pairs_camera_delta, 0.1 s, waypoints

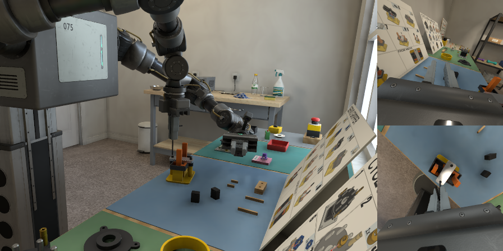R -48 31 855, -4 97 22, 54 21 -82, 4. L 148 75 805, -21 21 -95, -98 -9 20, 21. Base. Camera 361, 4 -97 -23

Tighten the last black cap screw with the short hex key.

R: position x=+0 y=+0 z=+0 grip=-4 | L: position x=+0 y=+0 z=+0 rotation rx=+0.2 ry=+0.0 rz=+0.0 | base forward=+1 left=+0 turn_left=-0.1
